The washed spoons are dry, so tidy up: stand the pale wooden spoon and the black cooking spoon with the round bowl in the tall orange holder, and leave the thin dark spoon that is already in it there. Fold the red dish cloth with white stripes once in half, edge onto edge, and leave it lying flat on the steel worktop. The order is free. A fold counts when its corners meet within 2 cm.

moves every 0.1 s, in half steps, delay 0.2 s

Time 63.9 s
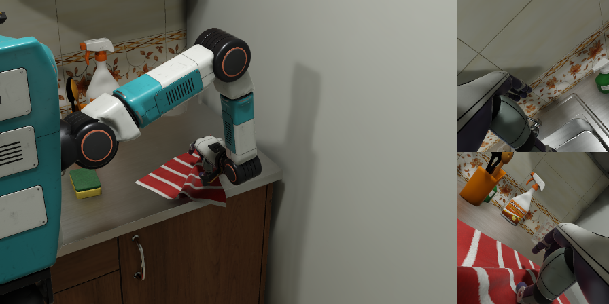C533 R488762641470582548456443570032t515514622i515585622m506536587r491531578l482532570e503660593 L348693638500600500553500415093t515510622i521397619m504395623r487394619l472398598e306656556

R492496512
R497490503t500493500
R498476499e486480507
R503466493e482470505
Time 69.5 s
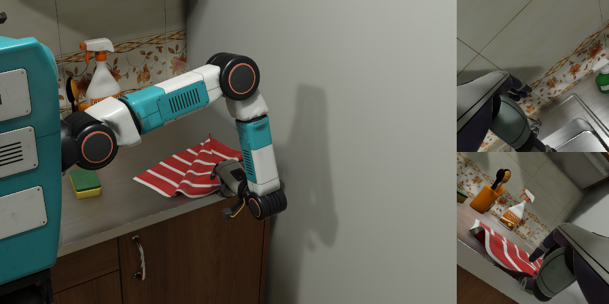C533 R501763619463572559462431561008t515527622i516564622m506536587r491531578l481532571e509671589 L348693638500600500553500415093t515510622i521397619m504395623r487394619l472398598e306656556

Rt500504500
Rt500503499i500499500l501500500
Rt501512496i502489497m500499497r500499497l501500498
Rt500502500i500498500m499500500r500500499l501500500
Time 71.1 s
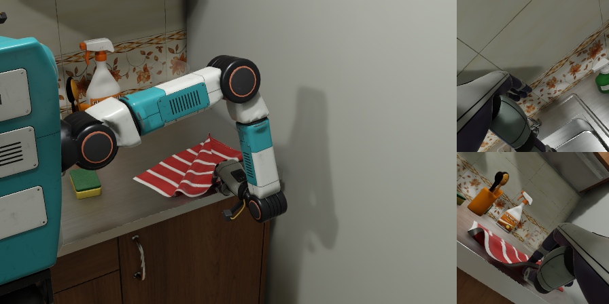C533 R501763619463571560462429560000t515539621i517551620m506535583r492530575l483531566e509672589 L348693638500600500553500415093t515510622i521397619m504395623r487394619l472398598e306656556

Rt506536479m500499496r500499496l501499496
Rm501499496r500499496l501499496
R498496499m501499496r500499496l500500497
R496488500m500499496r500499496
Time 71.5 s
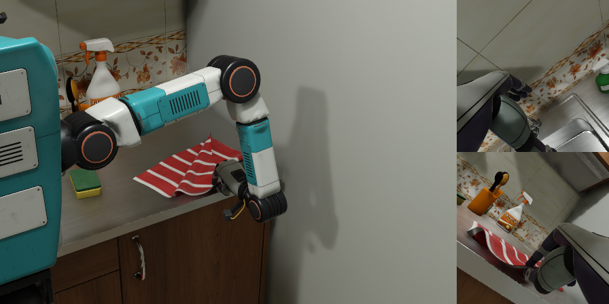C533 R501763619463571560462429560000t514539622i518549619m506534580r492529571l484530561e509672589 L348693639500600500553500415093t515510622i521397619m504395623r487394619l472398598e306656556

R490480502498498499500m500499496r500499496l500501498
R483472503495492498500t507536479m500499496r500500496
R475464506492488494500m500499496l500501498
R472460509491486491500t508536479m500499496
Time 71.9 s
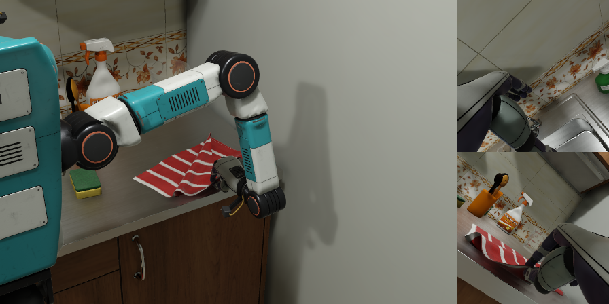C533 R499759619462572558460431560000t513539621i518549619m507533576r492528566l483531558e508667590 L348693638500600500553500415093t515510622i521397619m504395623r487394619l472398598e306656556

R467458509489482491500m500499496r500501497e467438516
R463460510487480490500m500500496
R459468512485480489500
R457478513485480489500
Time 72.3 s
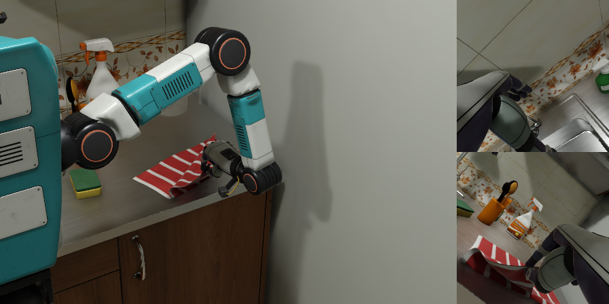C533 R492750621461580546448439560000t512540621i518549619m507532571r492529564l483531556e501653593 L348693639500600500553500415093t515510622i521397619m504395623r487394619l472398598e306656556

R450486513484478486500
R442490516485476484500
R434494516486474483500i507469479
R429504516485472480500
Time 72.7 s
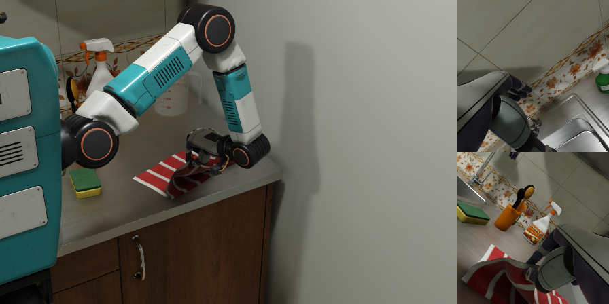C533 R481747624464588531433452556000t512540621i518549619m507533570r492529564l483532556e492643595 L348693638500600500553500415093t515510622i521397619m504395623r487394619l472398598e306656556

R428516518487474481500e447478529
R427526520489476482500
R441526515491482485500
R469512506
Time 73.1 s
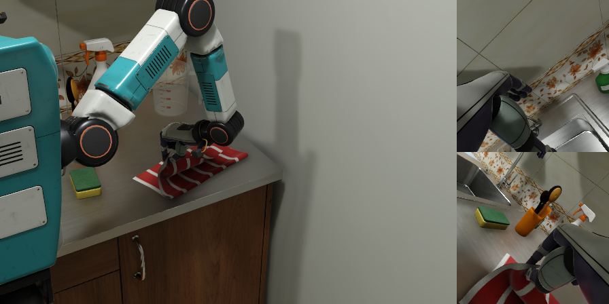C533 R465751627473595515417469546000t511540621i518549619m507533570r492529564l483532556e481638601 L348693639500600500553500415093t515510622i521397619m504395623r487394619l472398598e306656556

R493502501501498498500
hold
R500498500500500500500
hold
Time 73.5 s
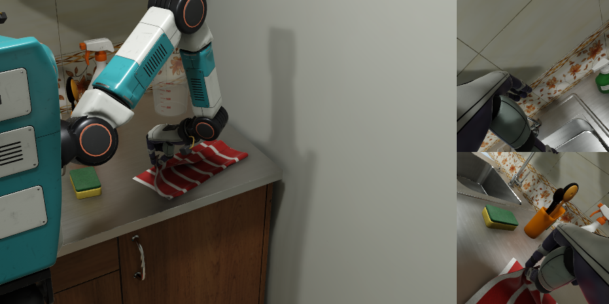C533 R461753628476596513414472543000t511540621i518549619m507533570r492529564l483532556e479638602 L348693638500600500553500415093t515510622i521397619m504395623r487394619l472398598e306656556

hold
R482518505498492495500
R463536510494486489500
R463538510493486486500e477518527
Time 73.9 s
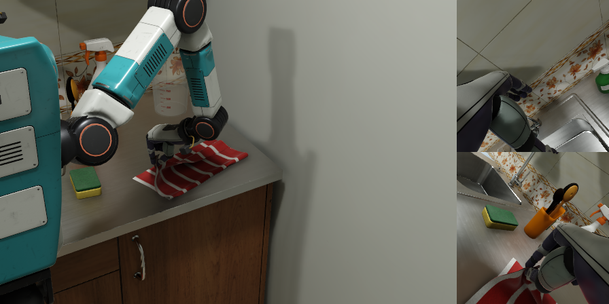C533 R460754628477597511412474541000t511540621i518549619m507533570r492529564l483532556e478638603 L348693638500600500553500415093t515510622i521397619m504395623r487394619l472398598e306656556

R472532505496488489500e479516523
R479528502498492495500
R488524503
R495512502
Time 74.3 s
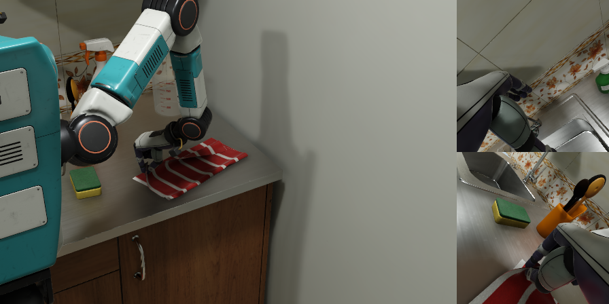C533 R453762630483598506407482534000t511540621i518549619m507533570r492529564l483532556e475642608 L348693638500600500553500415093t515510622i521397619m504395623r487394619l472398598e306656556

hold
hold
hold
hold
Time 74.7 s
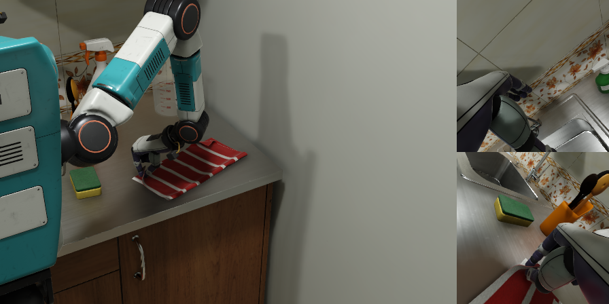C533 R453764630483598506407482533000t511540621i518549619m507533570r492529564l483532556e476644608 L348693638500600500553500415093t515510622i521397619m504395623r487394619l472398598e306656556

hold
hold
hold
hold
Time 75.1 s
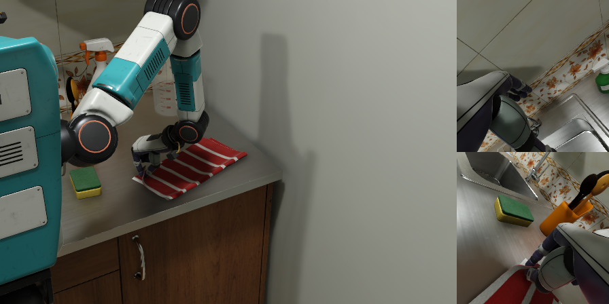C533 R453764630483598506407482533000t511540621i518549619m507533570r492529564l483532556e476644608 L348693638500600500553500415093t515510622i521397619m504395623r487394619l472398598e306656556

Ri507469480
hold
hold
Rt509537479i507468479
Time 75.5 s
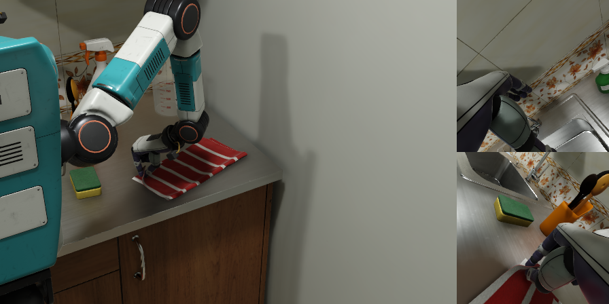C533 R453764630483598506407482533000t511540621i518548619m507533570r492529564l483532556e476644608 L348693639500600500553500415093t515510622i521397619m504395623r487394619l472398598e306656556

hold
hold
hold
Ri507468478
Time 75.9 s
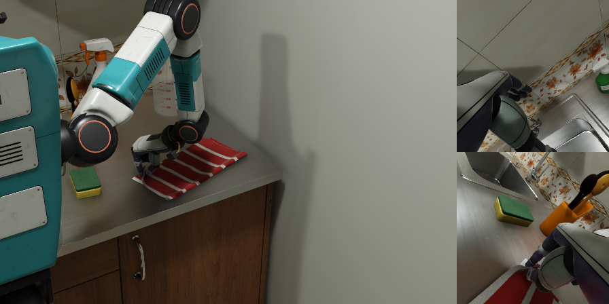C533 R453764630483598506407482533000t510541621i518548619m507533570r492529564l483532556e476644608 L348693639500600500553500415093t515510622i521397619m504395623r487394619l472398598e306656556

hold
hold
hold
hold
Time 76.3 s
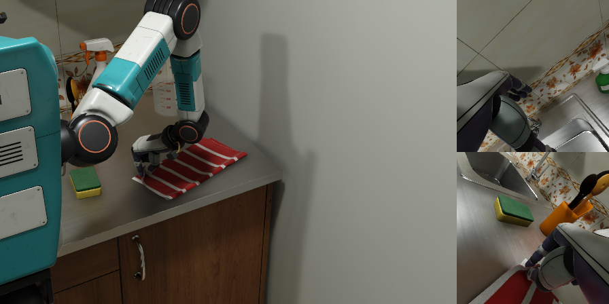C533 R453764630483598506407482533000t509541621i518548619m507533570r492529564l483532556e476644608 L348693639500600500553500415093t515510622i521397619m504395623r487394619l472398598e306656556

hold
Ri506477483
Rt513526485i504486489
Ri502489491
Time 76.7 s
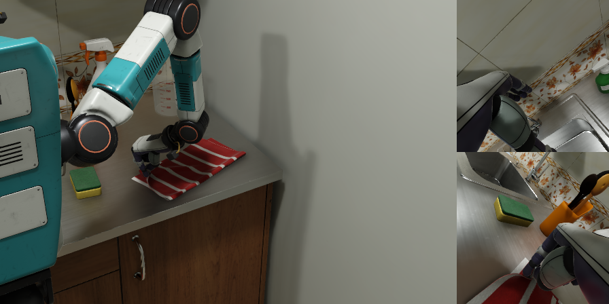C533 R453764630483598506407482533000t507551616i521531610m506533570r492529564l483532556e476644608 L348693639500600500553500415093t515510622i521397619m504395623r487394619l472398598e306656556

Rt512524487
hold
Rt511518491i501495496m501500501r499500501l500500502
Rt509501500i498511506m501500509r499501507l501499506
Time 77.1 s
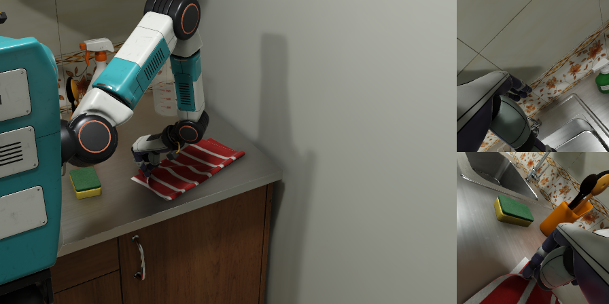C533 R453764630483598506407482533000t508552616i521531610m506533571r492529564l483532556e476644608 L348693639500600500553500415093t515510622i521397619m504395623r487394619l472398598e306656556

Rt506485506i495528512m501500511r499500509l500500509
Rt506480506i494533512m500501511r499502510l500500508
Rt508480506i493538512
Rt512483504i495533507m500501507r500501503
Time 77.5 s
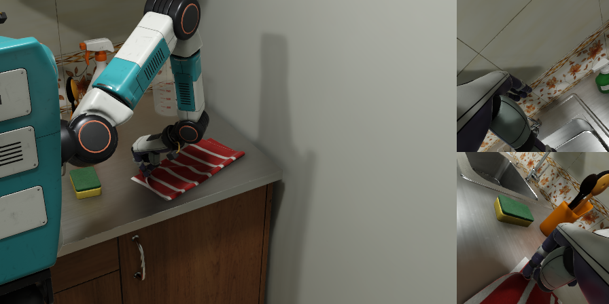C533 R453764630483598506407482534000t506542619i519543616m507533575r491530573l483531564e476644608 L348693639500600500553500415093t515510622i521397619m504395623r487394619l472398598e306656556

Rt505495501i498510501m500502507r500501502l500501502
Rt501501500i501496500m500501503l500501502
Rt498504499i501492499m500501503l499501505
Rm500501502r500500501
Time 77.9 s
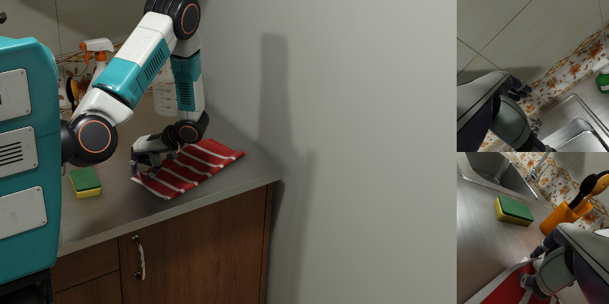C533 R453764630483598506407482534008t517529623i515569623m506535585r491531577l483532567e476644608 L348693639500600500553500415093t515510622i521397619m504395623r487394619l472398598e306656556

Ri500497500l500501502
Rl500500501
Rt500501500
Rt500498500i500503500l500500501
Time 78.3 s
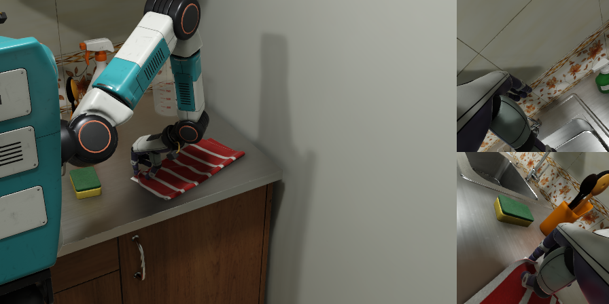C533 R453764630483598506407482534003t515531622i516564622m506536587r491531579l482532570e476644608 L348693639500600500553500415093t515510622i521397619m504395623r487394619l472398598e306656556

R495498502503500503500t500495500i499505500
R488496503505500509500t500499500i500501500
R482494505505500513500t500497500i500502500
R481492507506500516500t500499500i500501500
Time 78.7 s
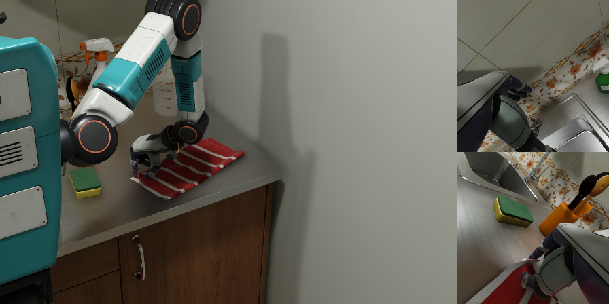C533 R451764631479597508408478533007t515529622i515566623m506536587r491531579l482532570e477644608 L348693639500600500553500415093t515510622i521397619m504395623r487394619l472398598e306656556

R484484506506500516500t500495500i500505500
R488474503504500515500t500495500i500505500
R502464510504502511500
R522456519503504503500e485472493
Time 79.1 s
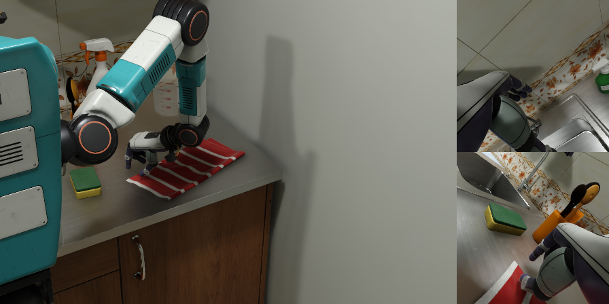C533 R447760632469594511411467532013t515525622i515570623m506536587r491531579l482532570e481645606 L348693639500600500553500415093t515510622i521397619m504395623r487394619l472398598e306656556

R535460533504510500500t500498500i499502500e485474493
R543474550507518499500t500498500e501488492
R549488562509524500500t500498500i500503500e518504490
R553496572512530499500i500502500e526514490
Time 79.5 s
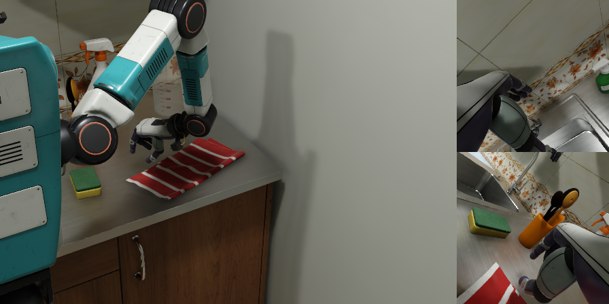C533 R455752642470593519415464539017t515522622i515573623m506536587r491531579l482532570e480641604 L348693638500600500553500415093t515510622i521397619m504395623r487394619l472398598e306656556

R555500577513536499500t500497500i500503500e528520491
R555500577515536500500t500498500i500501500e527522493
R555502577514536498500t500497500i500503500e527524494
R552502578514536498500i500502500e527524494
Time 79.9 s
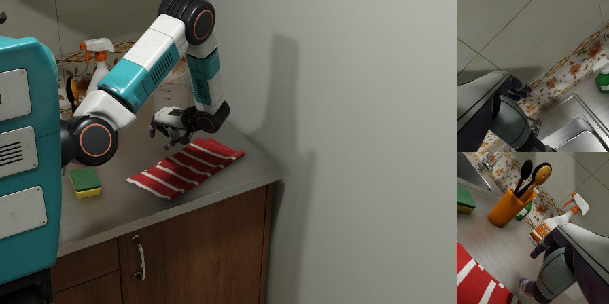C533 R466752657475591532426460554021t515520622i515575623m506536587r491531579l482532570e485645603 L348693638500600500553500415093t515510622i521397619m504395623r487394619l472398598e306656556

R552500578516536498500t501497500i500503500e526528496
R552500578516536498500t501499500i500501500e526532496
R554502579514536498500t500497500i500503500e522536499
R553502577514536498500e522538499
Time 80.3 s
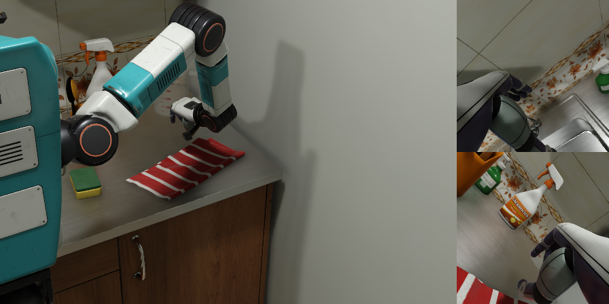C533 R478752675486587547442455567024t515517622i515578623m506536587r491531579l482532570e491651602 L348693638500600500553500415093t515510622i521397619m504395623r487394619l472398598e306656556

R537500554510526498500
hold
R501500503503502499500
hold
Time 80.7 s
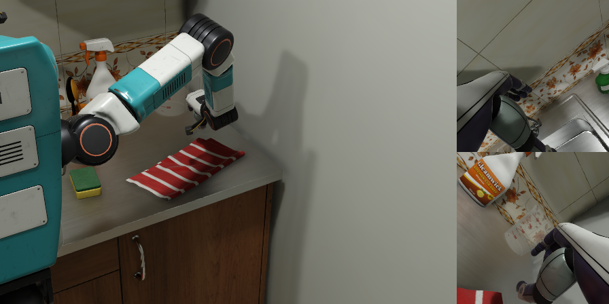C533 R486752686496584554454451574027t515515622i515580623m506536587r491531579l482532570e494656602 L348693639500600500553500415093t515510622i521397619m504395623r487394619l472398598e306656556

hold
R497514507
R490534517
R493542516
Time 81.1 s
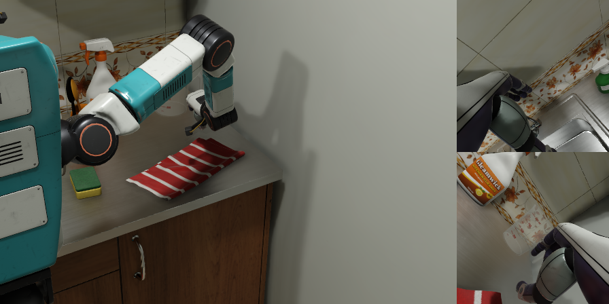C533 R485754687496584555454450573027t515515622i515580623m506536587r491531579l482532570e495658602 L348693638500600500553500415093t515510622i521397619m504395623r487394619l472398598e306656556

R497538507
R498528499e509530500
R501522498
R504512500
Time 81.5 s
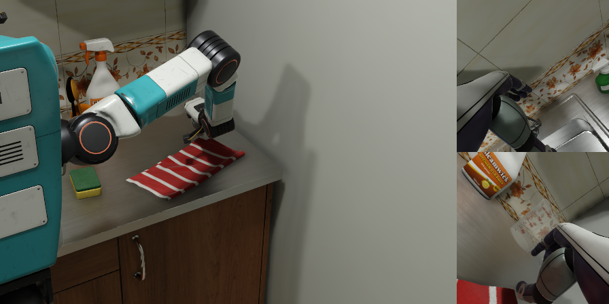C533 R484762689496584555454450573027t515515622i515580623m506536587r491531579l482532570e498668602 L348693638500600500553500415093t515510622i521397619m504395623r487394619l472398598e306656556

R511506500
R514504502
R518504504t500495501
R522502505t500494501
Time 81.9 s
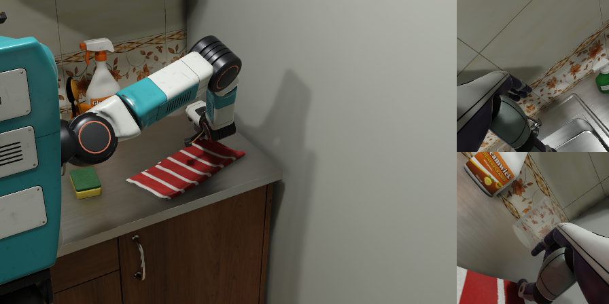C533 R486763690496584555454450573024t515519621i515580623m506536587r491531579l482532570e499670601 L348693638500600500553500415093t515510622i521397619m504395623r487394619l472398598e306656556

R523502504t500493501
R519502502t499493501
R517502501t499492501
R513498501
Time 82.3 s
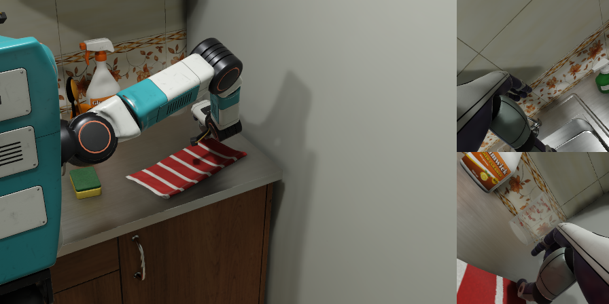C533 R490763691496584555454450573025t516518621i515580623m506536587r491531579l482532570e499671601 L348693638500600500553500415093t515510622i521397619m504395623r487394619l472398598e306656556

R506494501t499492501
R503482499t499493501
R501468498t499495501
R512460479t500501500e482454505
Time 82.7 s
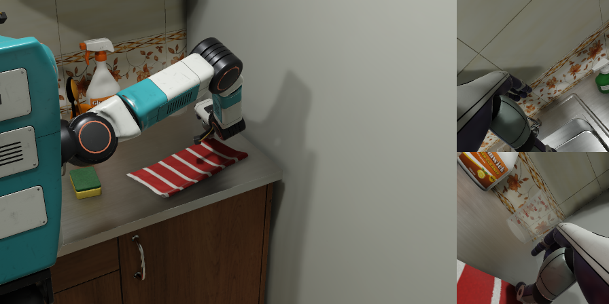C533 R492762691496584555454450573032t515511622i515580623m506536587r491531579l482532570e499669601 L348693639500600500553500415093t515510622i521397619m504395623r487394619l472398598e306656556

R530466448t500505499e483446499
R543470429e485448493
R546470427e489454491
R532480449
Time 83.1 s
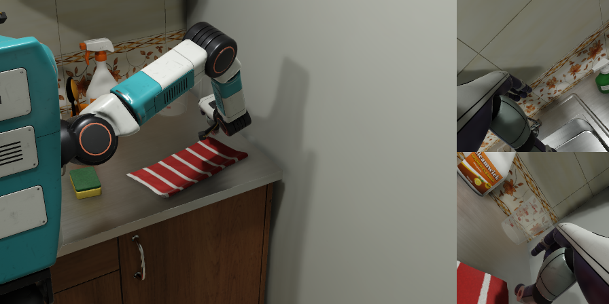C533 R497754682496583555454450573029t515513622i515580623m506536587r491531579l482532570e495658601 L348693639500600500553500415093t515510622i521397619m504395623r487394619l472398598e306656556

R512492479t500501500
hold
hold
R462500478498498504500
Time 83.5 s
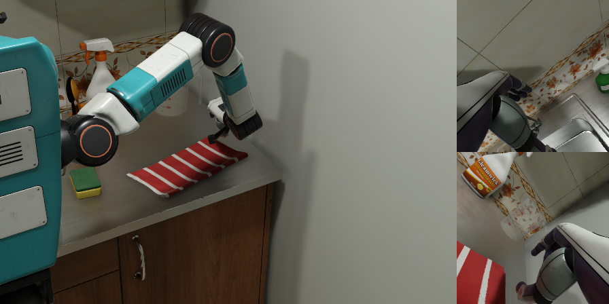C533 R501751675496584555454450573028t515515622i515580623m506536587r491531579l482532570e495654600 L348693639500600500553500415093t515510622i521397619m504395623r487394619l472398598e306656556

R423500457495496506500
R409500448494494508500e483470499
R409502448494494508500e484476502
R411504449494494508500e489482500
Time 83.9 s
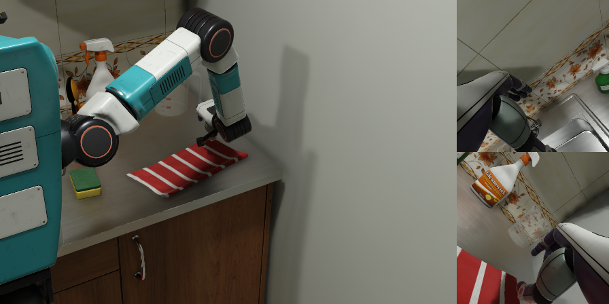C533 R488752668492585552454450573028t515515622i515580623m506536587r491531579l482532570e492650599 L348693638500600500553500415093t515510622i521397619m504395623r487394619l472398598e306656556

R410502451496494509500e492486499
R408504450495492511500e493492501
R408504450493492510500e495496502
R411502449494494508500e497498501
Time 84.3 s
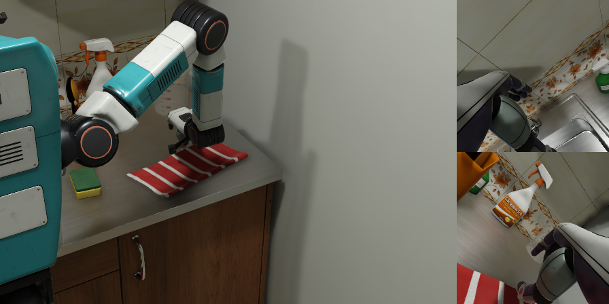C533 R468753656484586549454450573028t515515622i515580623m506536587r491531579l482532570e490646599 L348693638500600500553500415093t515510622i521397619m504395623r487394619l472398598e306656556

R411502449494494508500e502504501
R411504449494494508500e502512505
R416506453496494509500e505520509
R448520470
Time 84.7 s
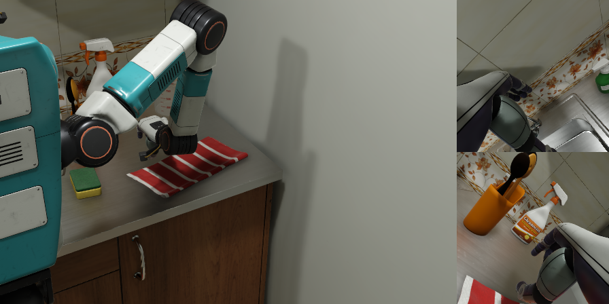C533 R448754645477587544454450574028t515515622i515580623m506536587r491531579l482532570e490647600 L348693638500600500553500415093t515510622i521397619m504395623r487394619l472398598e306656556

R483532490498498504500
R500536500
R502530501
R503524499
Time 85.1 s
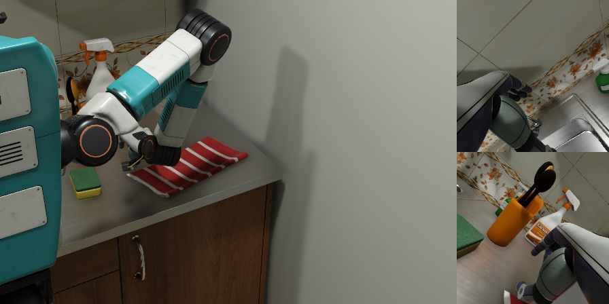C533 R441760642473586543454450573028t515515622i515580623m506536587r491531579l482532570e494656601 L348693639500600500553500415093t515510622i521397619m504395623r487394619l472398598e306656556

R501518498
R503510497
R507504494
R508502493t500496501
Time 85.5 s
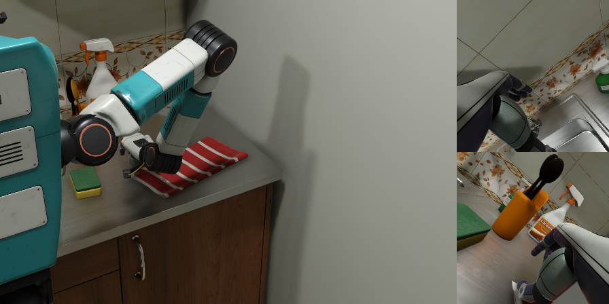C533 R442763641473586542454450573024t515518621i515580623m506536587r491531579l482532570e496660601 L348693638500600500553500415093t515510622i521397619m504395623r487394619l472398598e306656556

R511502490t500494501
R512500488
R511498490t500493501
R508494493t500492501
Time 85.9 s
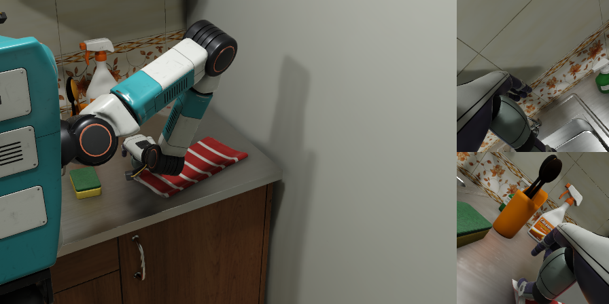C533 R443763639473587542454450573024t515519621i515580623m506536587r491531579l482532570e496659601 L348693638500600500553500415093t515510622i521397619m504395623r487394619l472398598e306656556

R503488497t499492501
R501476498
R503462497i500502500
R521454488t500499499i500505500
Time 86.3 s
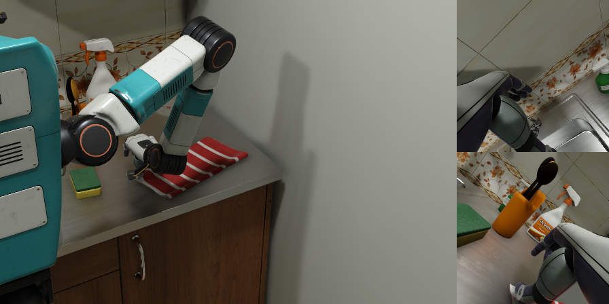C533 R444760638473587542454450573032t515511623i515580623m506536587r491531579l482532570e494656601 L348693639500600500553500415093t515510622i521397619m504395623r487394619l472398598e306656556

R539450476t500502499i500502500e466436493
R552452468499500497500t500499500i500504500
R557456466500502496500t500499500i500501500
R564464465499502493500t500496500i500504500
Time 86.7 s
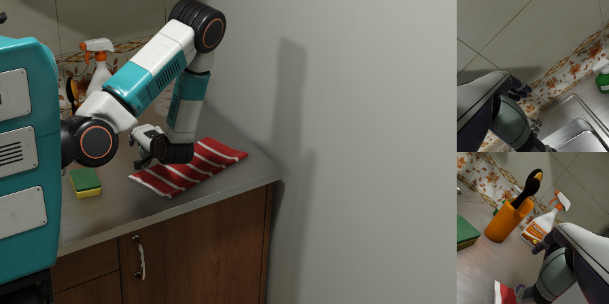C533 R452750634474587542454450574033t515511622i515583623m506536587r491531579l482532570e487642599 L348693639500600500553500415093t515510622i521397619m504395623r487394619l472398598e306656556

R570472466498504490500t500499500i500501500
R574476467499504488500t500497500i500503500
R575476466499504488500e480476495
R576478464498506486500t500495500i500505499
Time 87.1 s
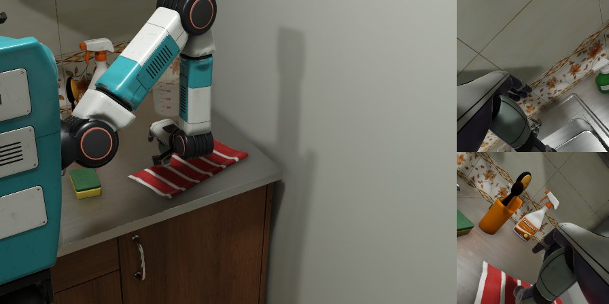C533 R467744627481589542453454575038t515508622i515587623m506536587r491531579l482532570e483634595 L348693639500600500553500415093t515510622i521397619m504395623r487394619l472398598e306656556

R573478465498506486500t500499500i500501500
R575476466497504488500t500497500i500503500
R569478468497504488500t500495500i500505499
R542488480t500491500i500508498
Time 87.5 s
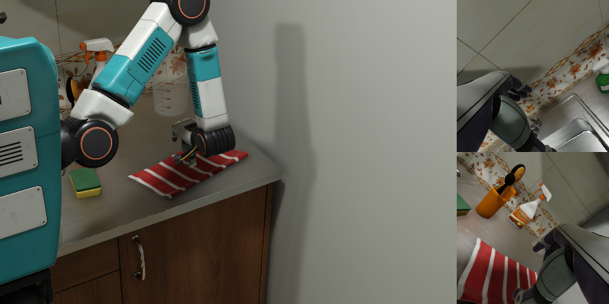C533 R484738619491591541451460578043t515505622i515590622m506536587r491531579l482532570e480630594 L348693638500600500553500415093t515510622i521397619m504395623r487394619l472398598e306656556

R514496493t500492500i500508498
hold
hold
R478518505500494504500t500501500i500498501e508516510
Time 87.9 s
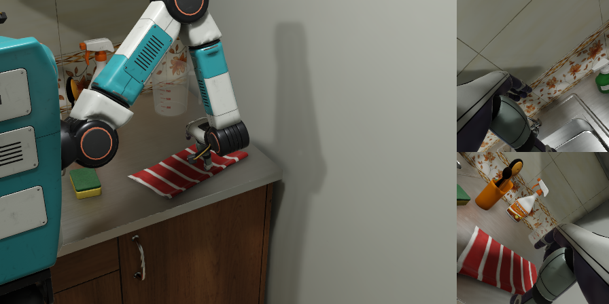C533 R490737616495591541451462578056t515496622i515599620m506536587r491531579l482532570e480629594 L348693639500600500553500415093t515510622i521397619m504395623r487394619l472398598e306656556

R457534512501486512500t500504500i500495501
R451542515501484513500
R450542515501484513500t500504500i500495501
R450540515502484514500t500504500i500494502
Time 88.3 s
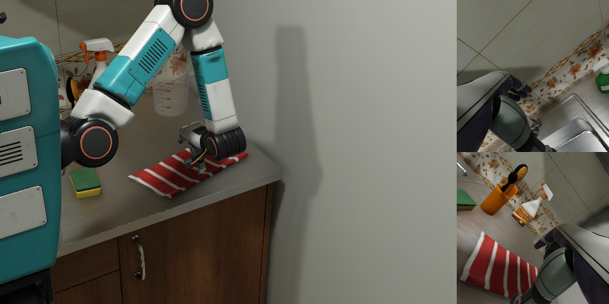C533 R482743619486591540447459574052t515499622i515595621m506536587r491531579l482532570e484635596 L348693639500600500553500415093t515510622i521397619m504395623r487394619l472398598e306656556

R450540515502484514500t500506500
R449540516502482514500t500508500i500494501
R454540514501484513500t500503500i500497501
R473538507t500502500i500497501
